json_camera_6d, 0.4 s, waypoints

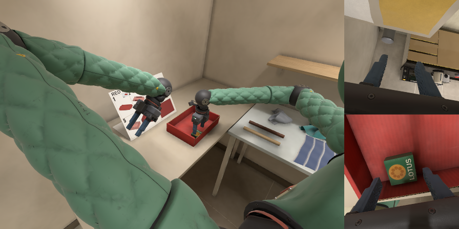R 156 83 986, -3 81 58, 64 -43 64, 74. L -156 63 683, -54 84 -9, 73 41 -55, 50. Base. Camera 701, 3 -82 -58
{"right": {"position": [0.156, 0.083, 0.986], "rotation": [-0.769, -0.390, 0.506, 0.638, -0.430, 0.639], "gripper": 0.074}, "left": {"position": [-0.156, 0.063, 0.683], "rotation": [0.421, 0.365, 0.830, 0.729, 0.408, -0.550], "gripper": 0.050}, "base": [0.000, 0.000, 0.000]}

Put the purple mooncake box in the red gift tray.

{"right": {"position": [0.174, 0.036, 0.985], "rotation": [-0.776, -0.383, 0.501, 0.630, -0.433, 0.644], "gripper": 0.080}, "left": {"position": [-0.156, 0.063, 0.683], "rotation": [0.421, 0.364, 0.831, 0.729, 0.409, -0.549], "gripper": 0.050}, "base": [0.000, 0.000, 0.000]}
